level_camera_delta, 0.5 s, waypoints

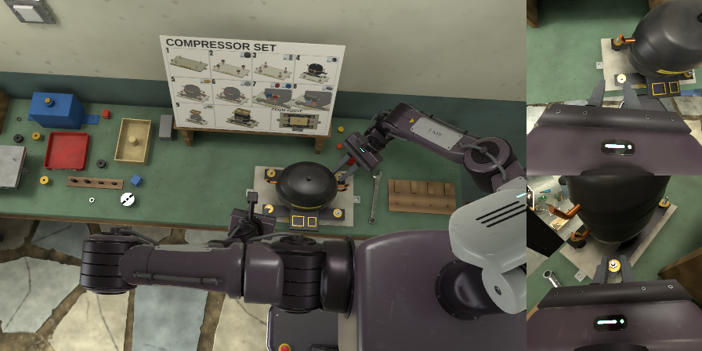R 225 1280 439, -59 67 -45, -62 -1 79, 21. L -13 1209 307, 13 82 56, 97 0 -23, 32. Base. Camera 1339, 0 95 32, 100 0 0

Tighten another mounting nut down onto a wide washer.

R500500500500501500479 L500500500 B500500500
